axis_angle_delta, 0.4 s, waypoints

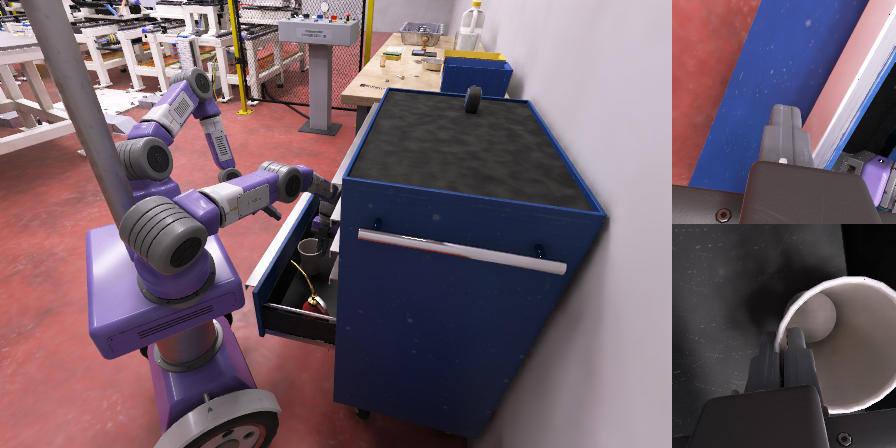R 490 65 111, -25 -8 -96, -68 73 12, 7. L 409 256 178, 61 -28 -74, 67 -32 67, 0. Camera 32 -766 925, 43 69 -59, 86 -51 2

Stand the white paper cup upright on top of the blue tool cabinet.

right position: -0.8 -1.4 16.0; rotation: -0.01 0.01 1.00 24.4; gripper: 0.8
left position: 0.0 0.0 0.0
